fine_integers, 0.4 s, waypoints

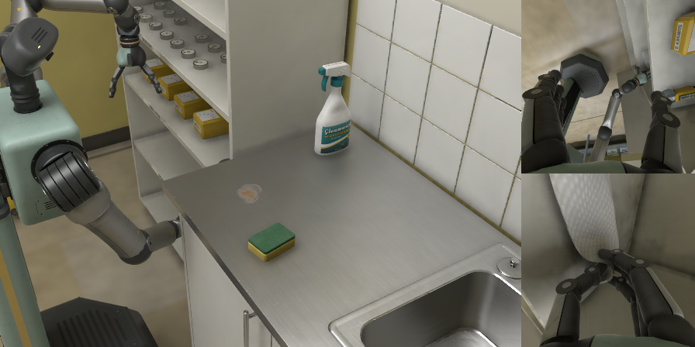R 646 24 452, 85 -2 -53, 52 15 84, 4, tips 0 -10 145, 23 -5 144, 0 11 149, -23 1 146. L 428 324 941, -5 -13 -99, 90 -43 1, 126, tips 0 76 145, 23 -74 147, 0 -74 147, -23 -74 147. Camera -122 -1430 1875, 41 71 -58, 86 -50 0
64567,2387,45183,14734,16818,7930,365,0,-993,14458,2303,-504,14370,0,1142,14929,-2303,53,14563,42773,32352,94098,25863,16324,-1749,12610,0,7573,14487,2303,-7404,14656,0,-7404,14655,-2303,-7404,14655

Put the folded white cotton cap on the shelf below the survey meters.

64495,2661,44383,14724,16894,7897,0,0,223,13902,2303,-577,14361,0,-215,14347,-2303,-363,14362,42761,32319,94027,25960,16276,-1812,12610,0,7573,14487,2303,-7404,14655,0,-7404,14655,-2303,-7404,14655
